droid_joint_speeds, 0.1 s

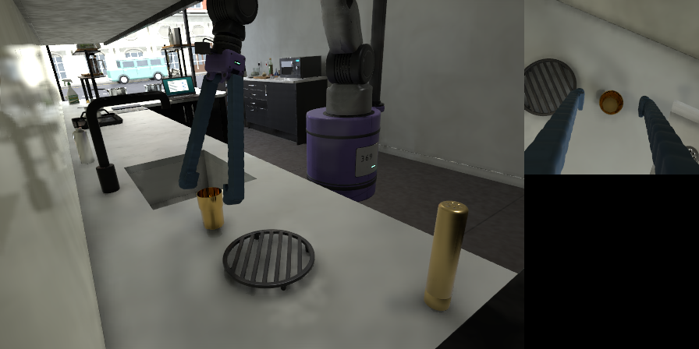R joints 72 28 116 0 18 0, 251 -696 98, 10 -31 -95, -95 -30 0, 133. Torso joints 205. Camera 887 -930 383, -80 48 -36, 54 84 -7

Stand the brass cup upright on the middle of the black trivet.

[0.00, 0.09, 0.07, -0.01, -0.16, 0.01, 0.43, 0.000]
